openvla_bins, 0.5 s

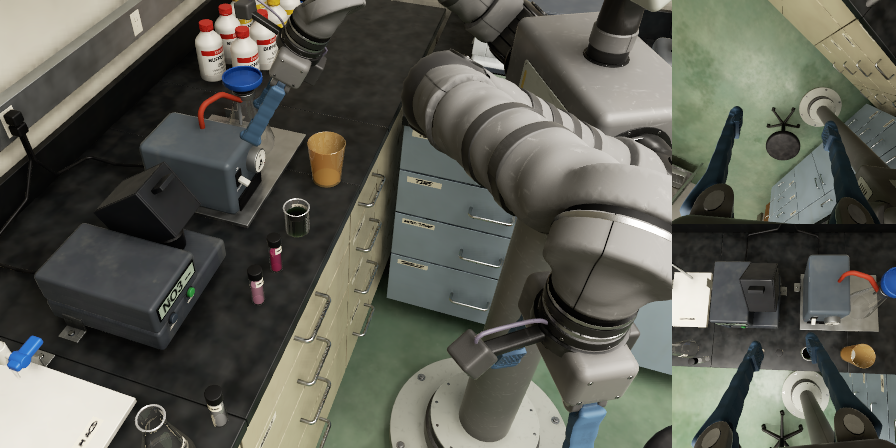R -124 -170 966, -47 54 70, 16 -73 67, 68. L 182 184 561, -1 71 70, -17 -69 70, 124. Camera 890, 1 -71 -70

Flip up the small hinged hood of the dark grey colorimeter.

51 175 142 130 118 177 140 128 128 128 128 128 128 255
